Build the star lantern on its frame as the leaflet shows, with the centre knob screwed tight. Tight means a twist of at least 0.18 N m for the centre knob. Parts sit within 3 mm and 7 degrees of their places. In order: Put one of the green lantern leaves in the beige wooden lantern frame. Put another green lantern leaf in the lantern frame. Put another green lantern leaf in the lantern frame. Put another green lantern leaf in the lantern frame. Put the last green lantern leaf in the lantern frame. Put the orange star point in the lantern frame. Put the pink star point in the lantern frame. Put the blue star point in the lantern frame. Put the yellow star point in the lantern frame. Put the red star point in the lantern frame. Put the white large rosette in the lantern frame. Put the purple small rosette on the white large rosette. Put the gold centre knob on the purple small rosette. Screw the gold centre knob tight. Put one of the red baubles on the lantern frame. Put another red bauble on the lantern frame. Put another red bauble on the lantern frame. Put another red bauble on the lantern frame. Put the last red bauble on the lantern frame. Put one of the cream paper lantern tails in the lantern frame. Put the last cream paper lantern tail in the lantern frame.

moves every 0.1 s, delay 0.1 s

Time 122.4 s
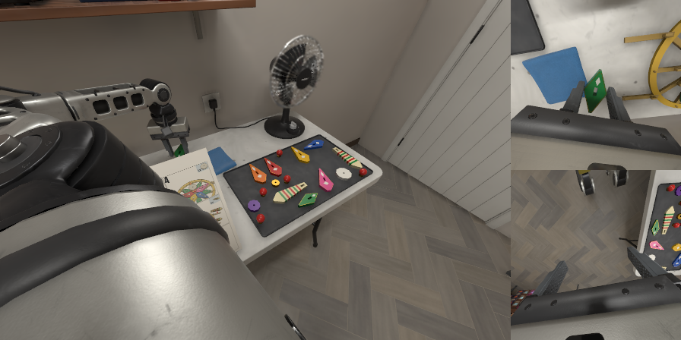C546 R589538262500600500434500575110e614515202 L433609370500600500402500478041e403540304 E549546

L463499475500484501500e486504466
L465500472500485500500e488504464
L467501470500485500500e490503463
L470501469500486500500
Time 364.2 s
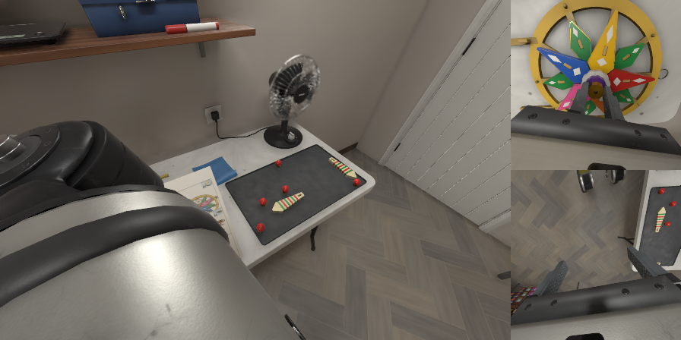C546 R589537262500600500434500575110e613514203 L371634339500600499400500496027e397547280 E549546

L501503501501540500500
L501503501501539500500
L501503501500539499500
L501503501500540499500
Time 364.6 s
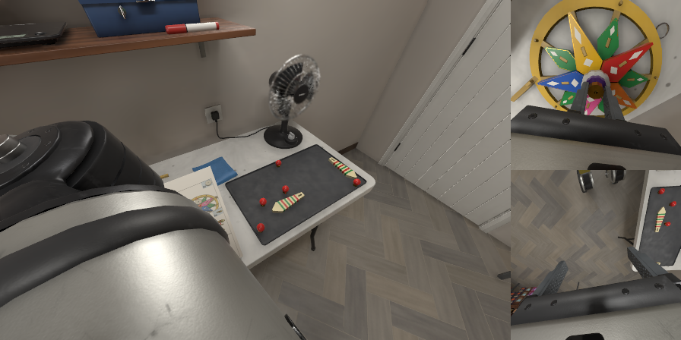C546 R589537262500600500434500575110e614514203 L371634339500600500418500558027e397547280 E549546

L501503501500540500500
L501503501500540500500
L501503501500540499500
L501503501500540499500
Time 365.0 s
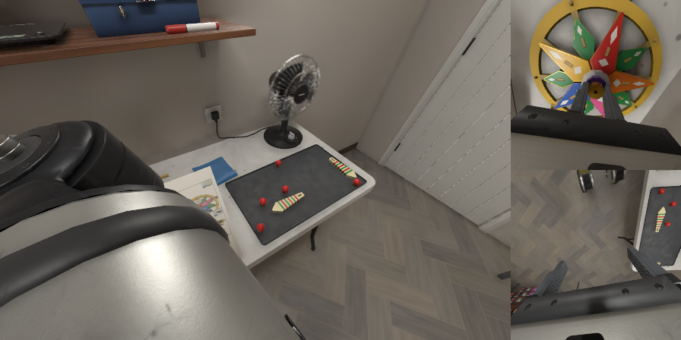C546 R589537262500600500434500575110e614514203 L371634339500600500458500591027e397547280 E549546

L501503501500540499500
L501503501500540500500
L501503501500539500500
L501503500500537499500
